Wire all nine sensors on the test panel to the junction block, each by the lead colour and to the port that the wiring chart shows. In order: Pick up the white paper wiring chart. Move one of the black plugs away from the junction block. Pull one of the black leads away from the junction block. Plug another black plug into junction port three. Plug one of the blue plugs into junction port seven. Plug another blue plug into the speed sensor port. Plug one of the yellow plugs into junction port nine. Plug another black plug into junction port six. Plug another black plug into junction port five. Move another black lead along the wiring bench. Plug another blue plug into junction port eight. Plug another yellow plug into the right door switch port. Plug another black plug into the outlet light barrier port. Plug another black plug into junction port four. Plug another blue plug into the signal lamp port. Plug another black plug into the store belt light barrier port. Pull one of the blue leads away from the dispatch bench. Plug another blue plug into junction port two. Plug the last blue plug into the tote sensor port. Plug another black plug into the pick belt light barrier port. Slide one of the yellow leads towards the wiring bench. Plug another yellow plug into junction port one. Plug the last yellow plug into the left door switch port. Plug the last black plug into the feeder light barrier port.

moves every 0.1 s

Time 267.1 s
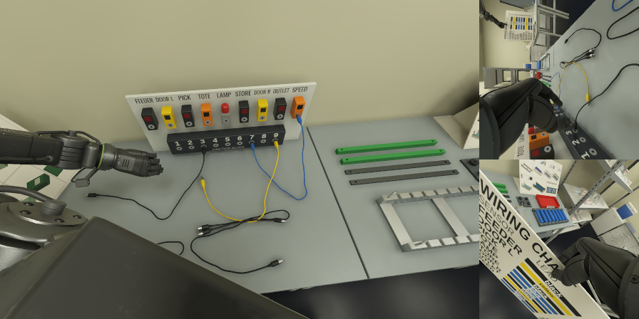C554 R690565214484598490581519556000t512534604i517544605m503543604r489541602l477541592e611528175 L439627335524579557408500539014t512479604i513442606m506463563r491466556l482467551e383534283 E523554

hold
hold
hold
hold
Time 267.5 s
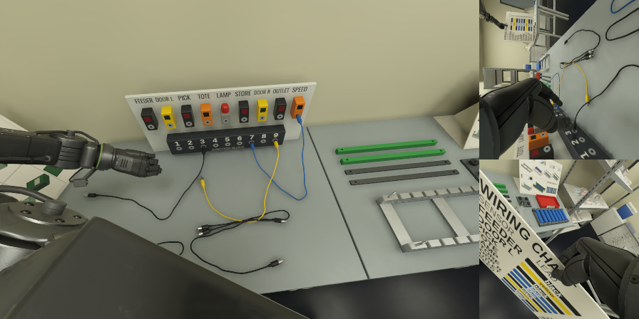C554 R690565214484598490581519556000t512534604i517544605m503543604r489541602l477541592e611528175 L439627335524579556408500539014t512479604i513442606m506463563r491466556l482467551e383534283 E523554

B500497498
B500489493
B499477486
B499466480
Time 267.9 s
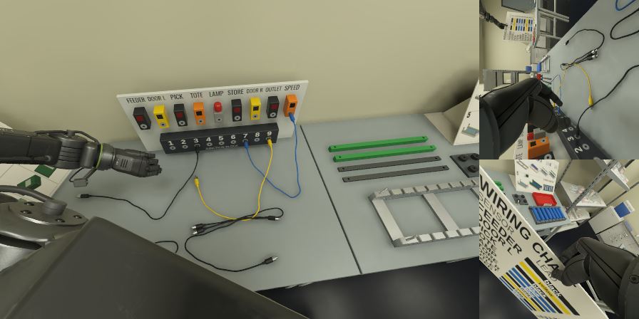C555 R690564214484598489581519555000t512534604i517544605m503543604r489541603l477541592e612528176 L440628334524579556408501539014t512479604i513442606m506463563r491466556l482467551e383533282 E523554

B499457474
B498449469
Rt501529483m501494496r501494497 B497443466
B497440464
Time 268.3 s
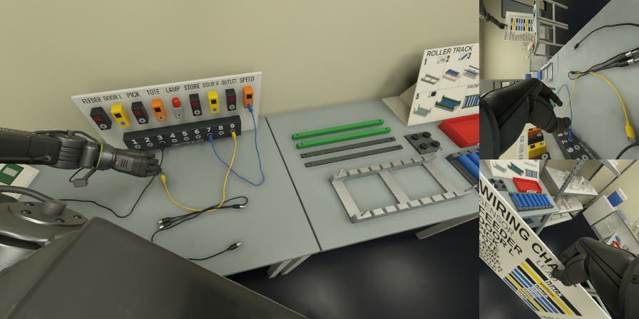C554 R690566214484598490581519556000t512534604i517544605m504543604r489541602l477541592e609528178 L439627334524579556408500539014t512479604i513442606m506463563r491466556l482467551e379533282 E523554

B497439463
B497441464
B497444466
B498450470
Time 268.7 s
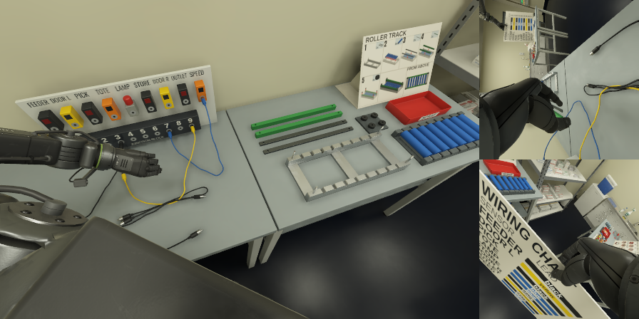C554 R689566214483598490581519556000t512534604i517544605m504543604r489541602l477541592e609528178 L439627335524579556408500539014t512479604i513442606m506463563r491466556l482467551e379534283 E523554

B499458474
B499467480
B499478487
B500490494
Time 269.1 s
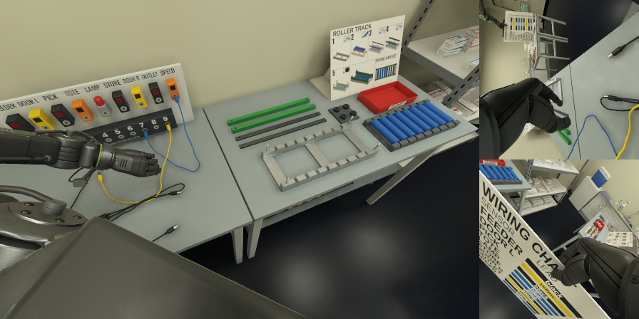C554 R689566214483598490581519556000t512534604i517544605m504543604r489540602l477541592e609528176 L438627335524579556408499539014t512479604i513442606m506463563r491466556l482467551e380534284 E523554

hold
hold
hold
hold
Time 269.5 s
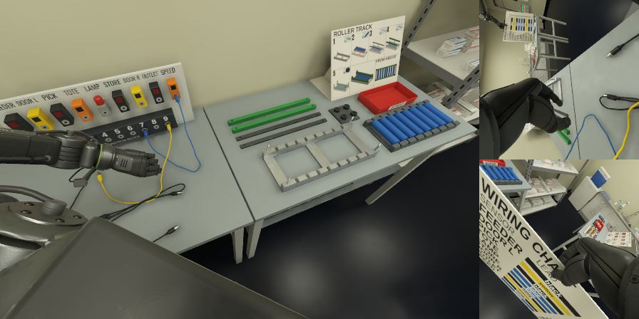C554 R690565214484598490581519556000t512534604i517544605m504543604r489541602l477541592e612528175 L439628334524579556408500539014t512479604i513442606m506463563r491466556l482467551e384534282 E523554

hold
hold
hold
hold
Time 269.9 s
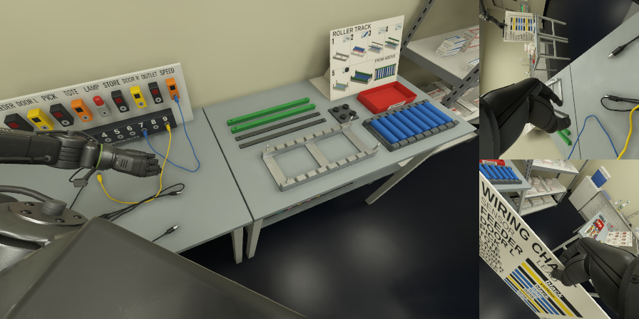C554 R690566214484598490581519556000t512534604i517544605m504543604r489540602l477541592e611528176 L439627335524579556408500539014t512479604i513442606m506463563r491466556l482467551e382534283 E523554

hold
hold
hold
hold
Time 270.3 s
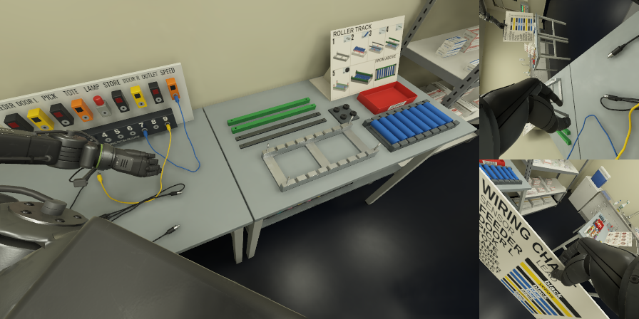C554 R690565214484598490581519556000t512534604i517544605m504543604r489541602l477541592e611528175 L439627335524579556408500539014t512479604i513442606m506463563r491466556l482467551e383534283 E523554

L492498495
L484497491
L473495485
L467495482
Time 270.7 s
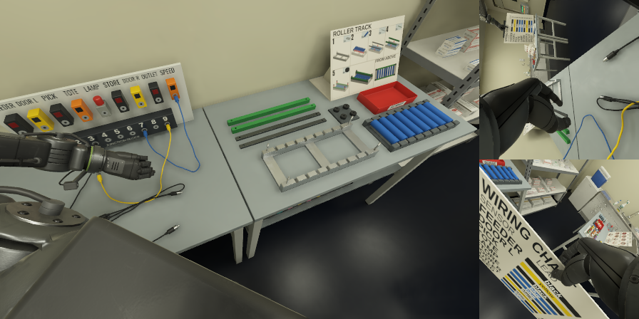C554 R690565214484598490581519556000t512534604i517544605m504543604r489541602l477541592e611528175 L433626331524579556408500539014t512479604i513442606m506463563r491466556l482467551e382531280 E523554

L468495482
L474496486
L485497491
L492499496
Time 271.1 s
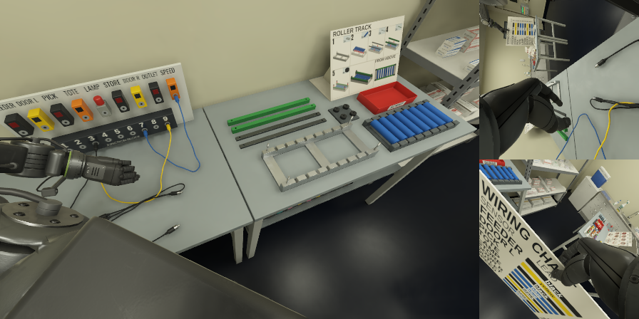C554 R690565214484598490581519556000t512534604i517544605m504543604r489541602l477541592e611528175 L426625327524579557408500539014t512479604i513442606m506463563r491466556l482467551e382527276 E523554

hold
Rm500495498r502494497
hold
hold
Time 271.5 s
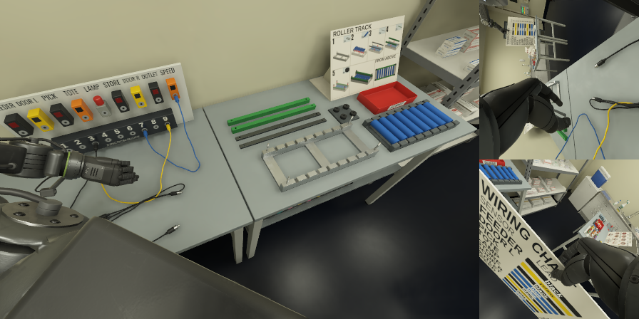C554 R690565214484598490581519556000t512534604i517544605m504543604r490541602l477541592e611528175 L425625327524579556408500539014t512479604i513442606m506463563r491466556l482467551e382527276 E523554

L497502501500495502500
L494504503499490505500
L489506507499482509500
L486508509498476511500
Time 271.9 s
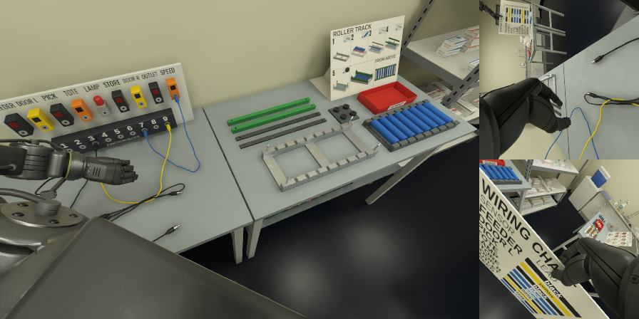C554 R690565214484598490581519556000t512534604i517544605m504543604r490541602l477541592e611528175 L423627329511581558404494527014t512479604i513442606m506463563r491466556l482467551e382526275 E523554

L484509510498473513500
L484510509497471513500
L484511508496470512500
L484511508495470510500
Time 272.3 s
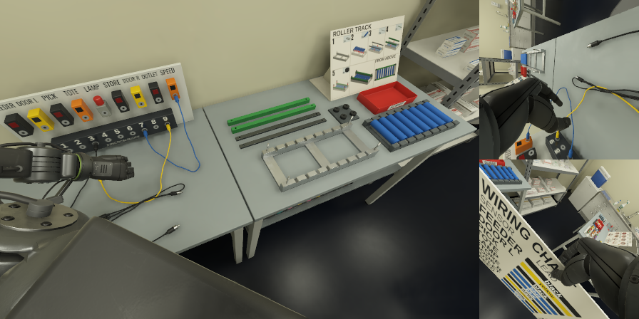C554 R690565214484598490581519556000t512534604i517544605m504543604r490541602l477541592e611528175 L417630332480582553402480494014t512479604i513442606m506463563r491466556l482467551e381528272 E523554

L484511507495470509500
L484511507494469507500
L485511506494469506500
L485512505494468504500
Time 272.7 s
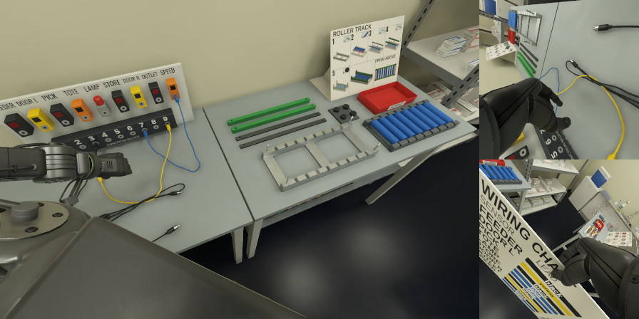C554 R690565214484598490581519556000t512534604i517544605m504543604r490541602l477541592e611528175 L411634334456583535413470462014t512479604i513442606m506463563r491466556l482467551e379534271 E523554

L486512503495468503500
L485512502495468501500
L485512500496468500500
L485513499496468498500
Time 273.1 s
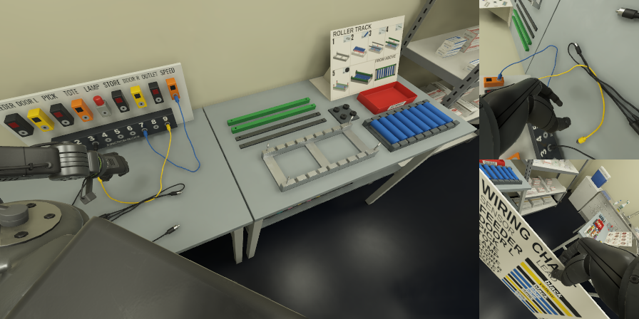C554 R690565214484598490581519556000t512534604i517544605m504543604r490541602l477541592e611528175 L406638334446584512433466434014t512479604i513442606m506463563r491466556l482467551e379540273 E523554

L485513497498468497500
Rt502529483i498480489 L486513495499469496500
L486513494500469496500
L486513492501469495500
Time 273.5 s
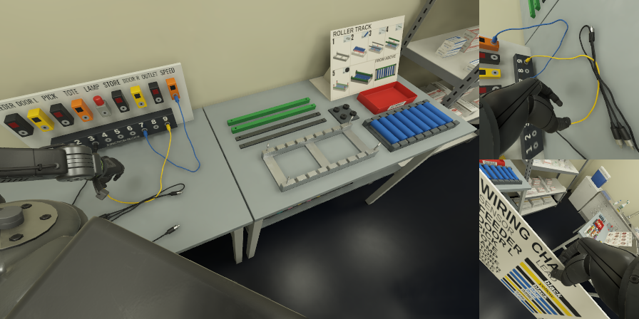C554 R690565214484598490581519556000t513534604i518544605m504543604r490541602l477541592e611528175 L401643331450586491460468414014t512479604i513442606m506463563r491466556l482467551e379544276 E523554

Ri497481490 L486513490503468495500
L487513488505468495500
L488513485507469495500
Ri497482490 L488513484508470495500e498508494
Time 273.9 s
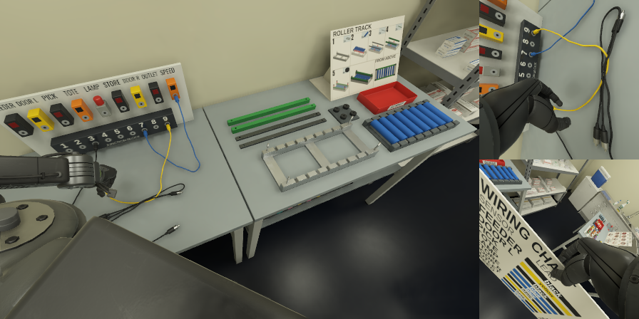C554 R690565214484598490581519556000t513534604i519544605m504543604r490541602l477541592e611528175 L397648327461590479493475404014t512479604i513442606m506463563r491466556l482467551e379546276 E523554

L489513482510470496500e498508494
L489513481511470497500e499508497
L490513479512470498500
Ri497480490 L492513478513471499500
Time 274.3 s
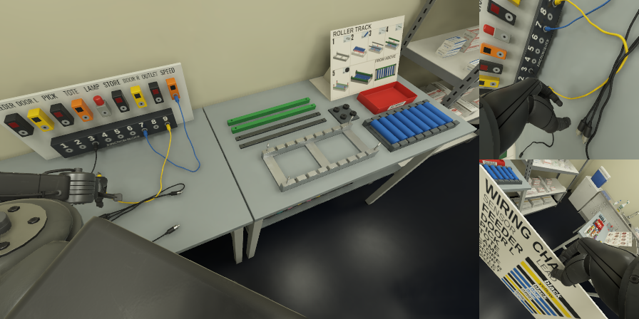C554 R690565214484598490581519556000t513534604i518544605m504543604r490541602l477541592e611528175 L394652320472594479527487405014t512479604i513442606m506463563r491466556l482467551e378548275 E523554

L493513477514471501500e504506514
L494513477514472502500e506508521
L494511480512477502500e505508523
L496509485509482501500e505507519
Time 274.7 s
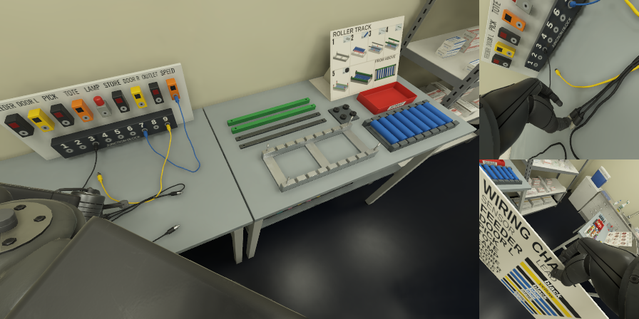C554 R690566214484598490581519556000t513534604i519544605m504543604r490541602l477541592e611529175 L392657313476596486554502416014t512479604i513442606m506463563r491466556l482467551e380551280 E523554

L497506491
L498503495503495500500
hold
hold
